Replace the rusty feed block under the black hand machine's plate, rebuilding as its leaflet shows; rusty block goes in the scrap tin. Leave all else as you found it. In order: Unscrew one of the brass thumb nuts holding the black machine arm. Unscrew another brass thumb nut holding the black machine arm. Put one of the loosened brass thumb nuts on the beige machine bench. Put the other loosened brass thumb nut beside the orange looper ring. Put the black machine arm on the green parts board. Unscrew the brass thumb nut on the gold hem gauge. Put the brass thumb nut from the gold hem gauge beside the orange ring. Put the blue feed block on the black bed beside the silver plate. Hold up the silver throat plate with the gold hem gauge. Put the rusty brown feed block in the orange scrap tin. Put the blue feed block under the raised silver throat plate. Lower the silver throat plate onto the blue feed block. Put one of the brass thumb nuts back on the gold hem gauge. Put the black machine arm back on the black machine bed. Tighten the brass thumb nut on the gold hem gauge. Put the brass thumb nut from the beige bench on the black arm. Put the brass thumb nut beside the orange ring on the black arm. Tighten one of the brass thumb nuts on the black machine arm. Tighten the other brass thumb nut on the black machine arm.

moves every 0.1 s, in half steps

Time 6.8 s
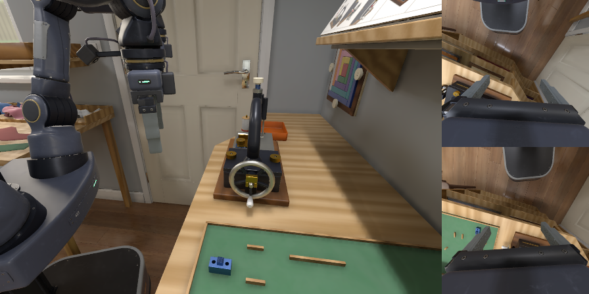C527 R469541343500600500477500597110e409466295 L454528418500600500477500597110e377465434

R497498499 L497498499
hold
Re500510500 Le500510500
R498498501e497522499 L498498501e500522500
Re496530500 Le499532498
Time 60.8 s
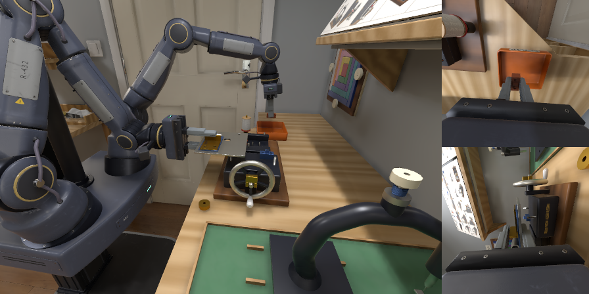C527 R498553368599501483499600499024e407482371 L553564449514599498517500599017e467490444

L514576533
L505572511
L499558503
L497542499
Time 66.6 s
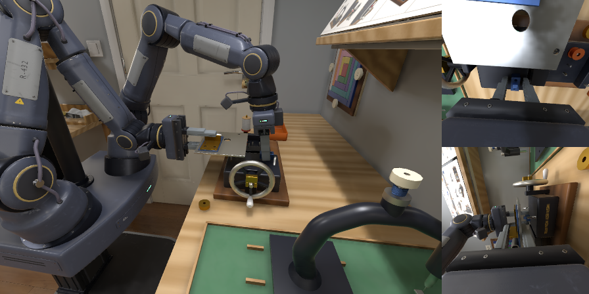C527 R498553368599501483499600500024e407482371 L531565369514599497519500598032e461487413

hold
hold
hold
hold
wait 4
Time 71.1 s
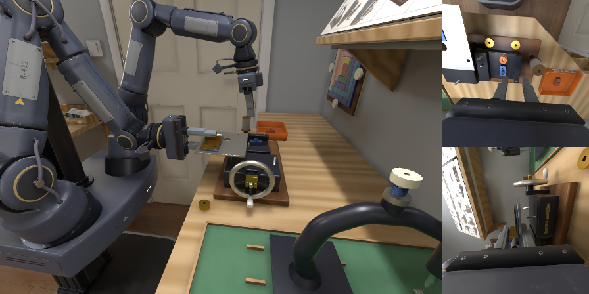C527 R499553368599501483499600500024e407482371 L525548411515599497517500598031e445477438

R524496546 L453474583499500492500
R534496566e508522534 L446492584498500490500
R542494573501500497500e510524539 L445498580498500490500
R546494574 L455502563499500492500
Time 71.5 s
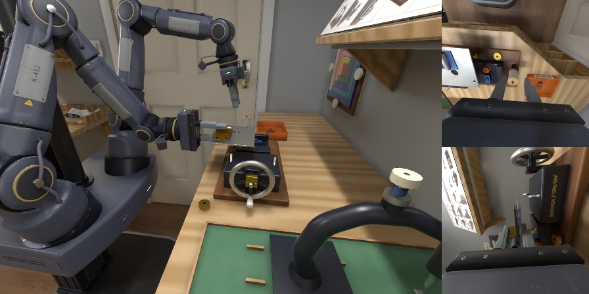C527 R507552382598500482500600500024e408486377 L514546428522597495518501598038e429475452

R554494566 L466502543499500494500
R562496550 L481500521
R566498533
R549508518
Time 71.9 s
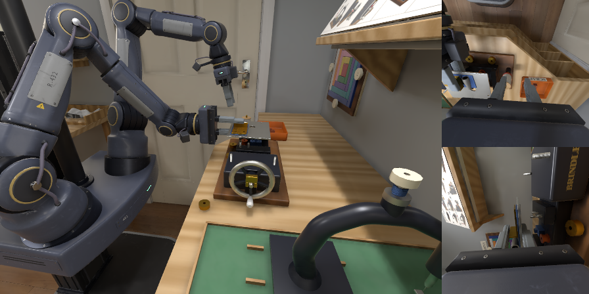C527 R520553392598500482500600500024e416491382 L511546433524597495518501598038e423476456

R528514510
R508518503
R499516498
R498514496
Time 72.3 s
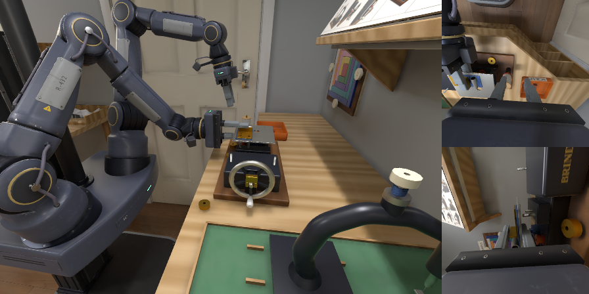C527 R522557393599500483500600500024e420495385 L511546433524597495518500598038e423476456

R498512496
hold
R497498499
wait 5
R497496499 L498498496
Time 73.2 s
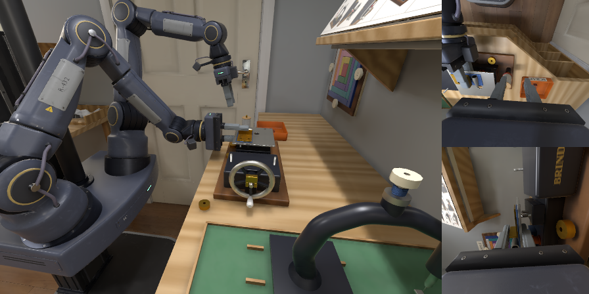C527 R522559393598500483500600500024e421496386 L511546433524597495518500598038e423476456

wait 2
L497498499
hold
R497498499
R497502499
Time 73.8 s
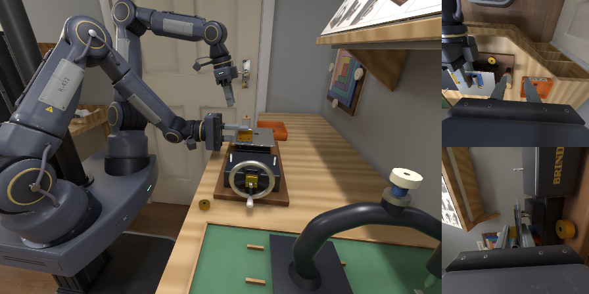C527 R522559393598500483500600500024e421496386 L511546432524597495518500598038e423476456

R497508499
R499512498
R499512498
R497510499
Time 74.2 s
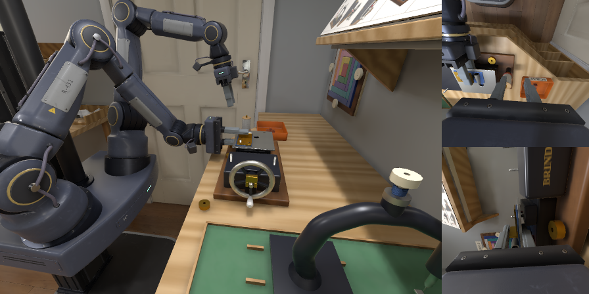C527 R522562393598500483500600500024e422498388 L511546432524597495518500598038e423476456

R497508499499500498514
R497502497499500498507
hold
R497500499
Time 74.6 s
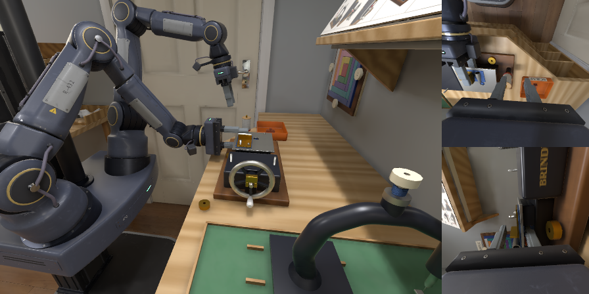C527 R522563393598499483500600500038e422499389 L511546432524597495518500598038e423476456

hold
R499500498
hold
hold
R475498502e480498504
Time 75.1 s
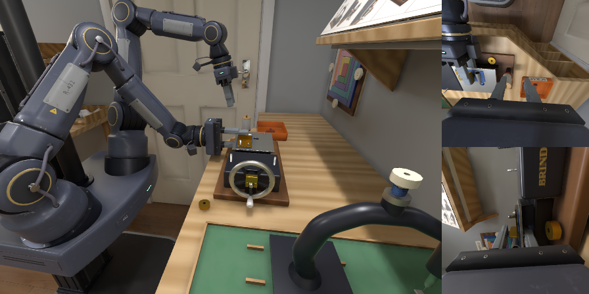C527 R522563393598499483500600499031e422499389 L511547432524597495518500598038e423476456

R451498508e464494507
R437498511
R438496507503502501500
R447486494510506504500
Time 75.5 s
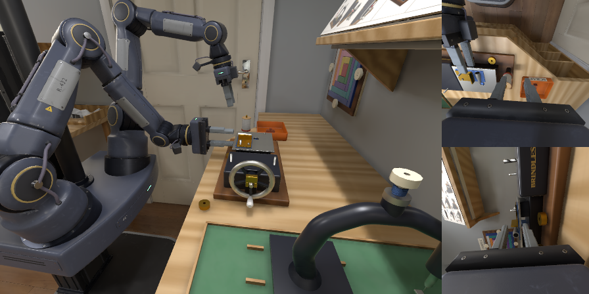C527 R510563395598500482500600501031e414497389 L511546432524597495518501598038e423476456

R464472476520510507500
R479454455533518512500
R488442440544524516500
R490442430549526518500
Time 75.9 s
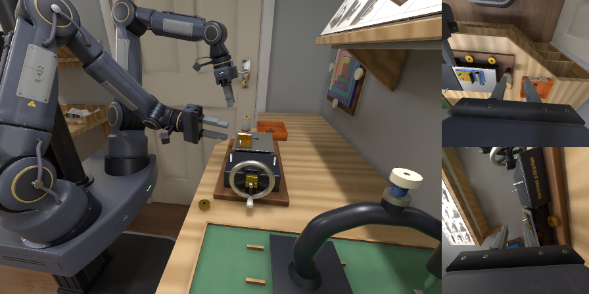C527 R506553385594516471492596527031e411485375 L511546432524597495518501598038e423476456

R490446426551526518519
R494454424549526518500
R498460418549528518500
R499472416549528518500
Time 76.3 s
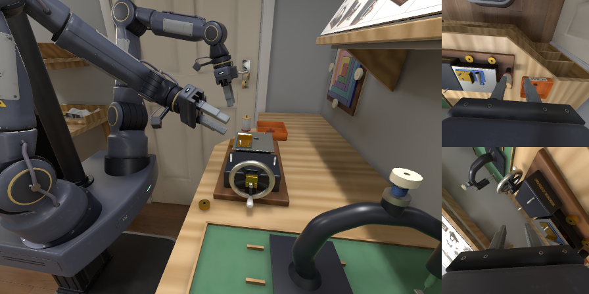C527 R505544369584541464488578561047e409474351 L511546432524597495518501598038e423476456

R501478410551528518500
R501482410550526516500
R502482408551526518500
R506484406549526518500
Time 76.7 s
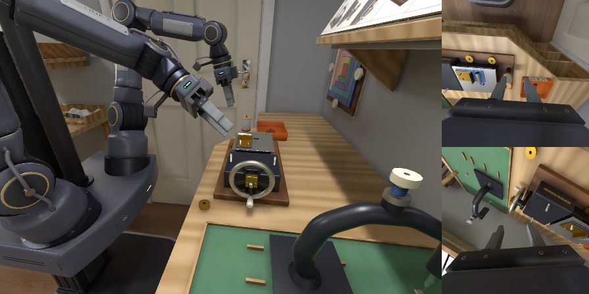C527 R506541350570564469494549587050e407472328 L511546432524597495518501598038e423476456

R511484402547526519500 L494500496501498497500
R522486404544524516500 L481508480501492491500
R532488402540522513500 L463518459498486481500
R542492404533518512500 L454532443498482475500
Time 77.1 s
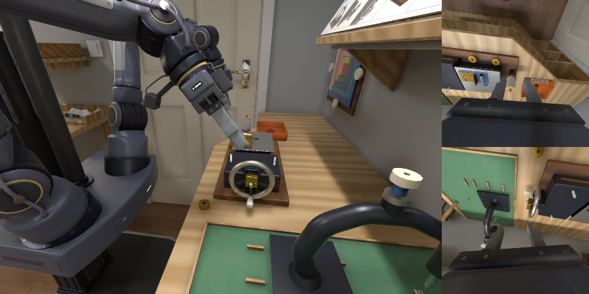C527 R512538330557580480506520598050e406473316 L507549427533594497510499599038e419477459

R551496405526514511500 L458548433496480471500
R561500409520510507500 L483564433498482475500
R567502411515508505500 L507576439498486481500
R570504414512506503500 L516568452499490487500
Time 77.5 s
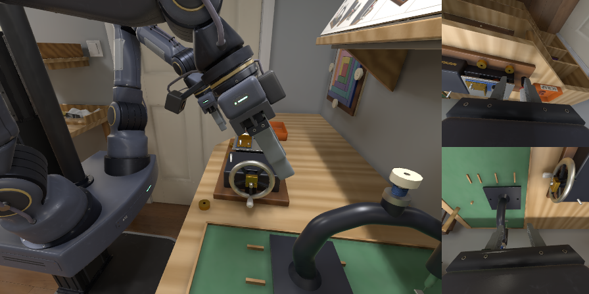C527 R525539310551585488513506599050e416475315 L505564413548588501499499600038e421476458

R568504419510506504500 L514552466499494492500
R552502432510506502500 L506526482498496496500
R537500449507504501500
R518498475 L498498501
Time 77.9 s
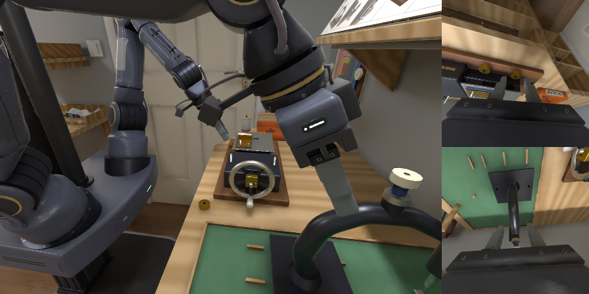C527 R536539297549587492516500599050e430479314 L506569410550587502496500600038e427475452

hold
hold
R498498501
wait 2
R498500501 L498500501
R499500503 L499500503
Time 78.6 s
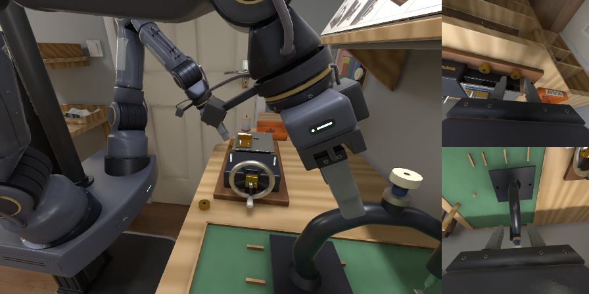C527 R537539297549587492516501599050e431479313 L506569410550587502496500600038e427475452

hold
hold
hold
L509512501
L520524500
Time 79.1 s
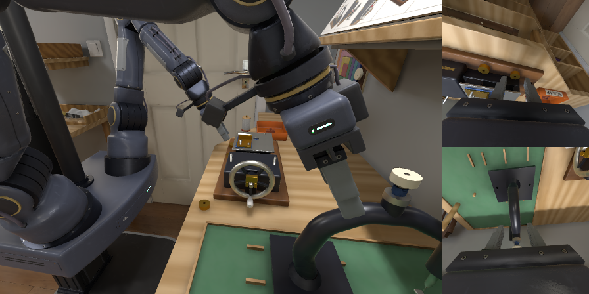C527 R537539297549587492516501599050e431479314 L507570410550587502496500600038e428475451

L522530500
L517526499
L513522501
L512520502
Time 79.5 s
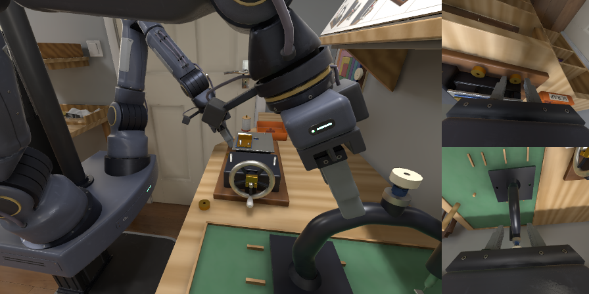C527 R537539297549587492516501599050e431479314 L511576410550587502496500600038e434475446

L505512502
hold
hold
L497498499499500498462
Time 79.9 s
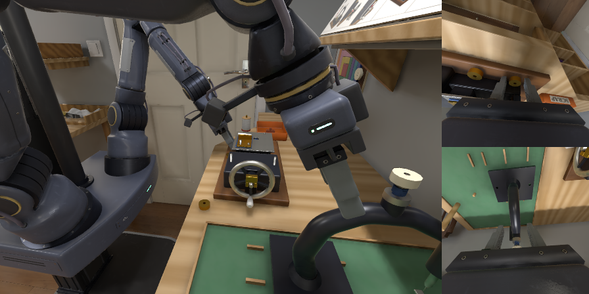C527 R537539297549587492516501599050e431479314 L512577411550587502496500600038e436475445

hold
hold
hold
hold
hold
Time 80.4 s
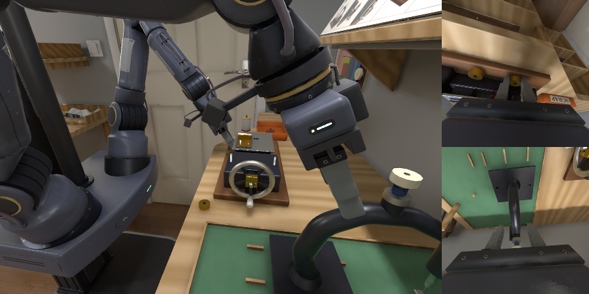C527 R537539297549587492516501599050e431479314 L512577410550586502496500600025e435475445

L485472500
L468442496500502500500
L458418483500510500500
L462412466500518500500
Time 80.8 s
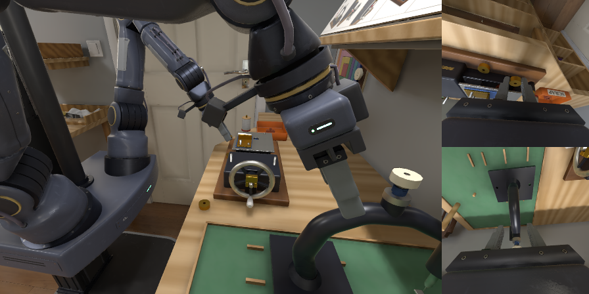C527 R537539297549587492516501599050e431479314 L507567409551586500499500600025e427475452

L480424448500524500500
L500440433500528500500
L521470432501520502500
L536488437498510501500
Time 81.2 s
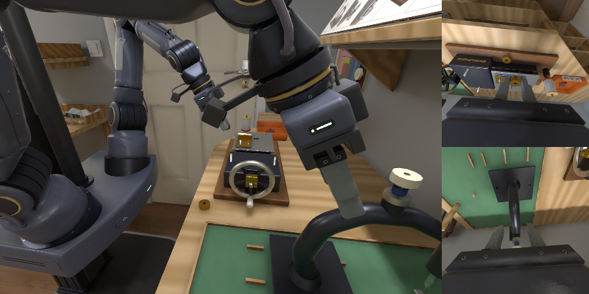C527 R537539297549587492516501599050e431479314 L507555397549587492516500599025e426475452

L545502442
L544506449499502498500
L531512465
L515516483
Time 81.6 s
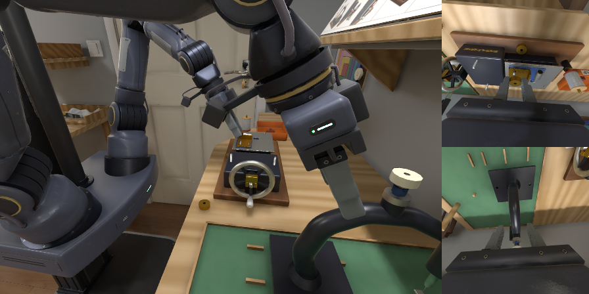C527 R537540297549587492516501599050e431479314 L515557386549587491518500598025e436475442

L505518496
L498516501
L498508501
L498502501
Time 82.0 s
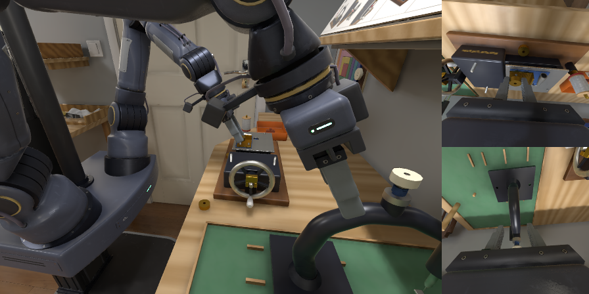C527 R537539297549587492516501599050e431479314 L516560386550586491518500598025e437475441

hold
hold
L498502501
L498506501500500500514
L498506501500500500505
